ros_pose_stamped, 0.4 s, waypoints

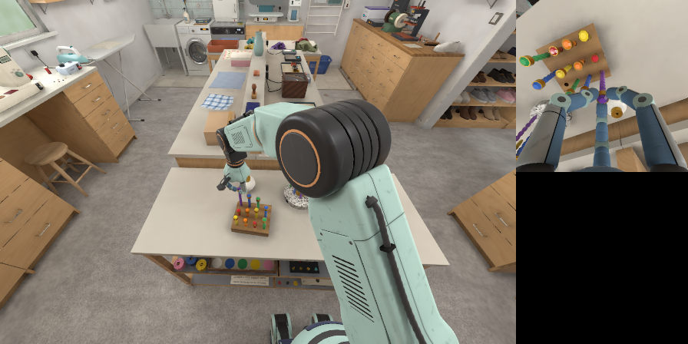R 476 282 164, 1 0 -100, 86 51 1, 14, tips 0 -14 146, 13 8 146, -13 7 146. Base. Camera 51 210 742, 66 0 -75, 0 -100 0
pose: {position: {x: 0.4756, y: 0.2821, z: 0.1638}, orientation: {x: 0.495, y: 0.869, z: 0.001, w: 0.003}}
gripper: {position: 0.0135}
thumb: {thumb_x: 0.0000, thumb_y: -0.0138, thumb_z: 0.1462}
index: {index_x: 0.0134, index_y: 0.0079, index_z: 0.1460}
middle: {middle_x: -0.0131, middle_y: 0.0073, middle_z: 0.1461}
base: {forward: 0.0000, left: 0.0000, turn_left: 0.000}

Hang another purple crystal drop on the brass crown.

pose: {position: {x: 0.4744, y: 0.2718, z: 0.2708}, orientation: {x: 0.495, y: 0.869, z: 0.001, w: 0.003}}
gripper: {position: 0.0003}
thumb: {thumb_x: 0.0000, thumb_y: -0.0060, thumb_z: 0.1424}
index: {index_x: 0.0034, index_y: 0.0016, index_z: 0.1405}
middle: {middle_x: -0.0030, middle_y: 0.0014, middle_z: 0.1403}
